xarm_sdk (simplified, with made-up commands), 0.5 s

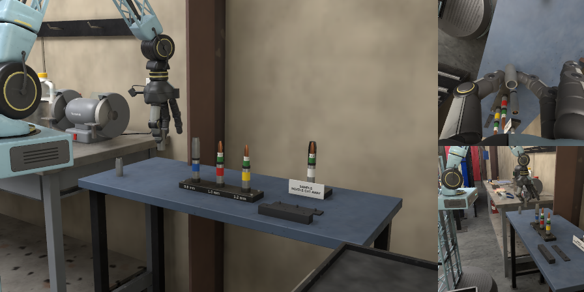R 555 34 176, 3 1 -100, 84 54 3, 18, tips 0 -22 175, 30 105 172, 0 19 177, -30 99 174. Camera -339 -1160 449, 68 70 -20, 72 -69 0
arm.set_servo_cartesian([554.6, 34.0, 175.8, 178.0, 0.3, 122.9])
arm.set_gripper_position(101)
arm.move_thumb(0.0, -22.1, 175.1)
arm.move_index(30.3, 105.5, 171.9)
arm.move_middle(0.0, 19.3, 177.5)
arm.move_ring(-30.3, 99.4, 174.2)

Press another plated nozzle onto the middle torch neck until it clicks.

arm.set_servo_cartesian([595.4, -65.2, 224.4, 178.5, 0.1, 106.7])
arm.set_gripper_position(18)
arm.move_thumb(0.0, -4.6, 167.9)
arm.move_index(30.3, 107.5, 169.9)
arm.move_middle(0.0, -7.9, 165.0)
arm.move_ring(-30.3, 94.4, 176.2)
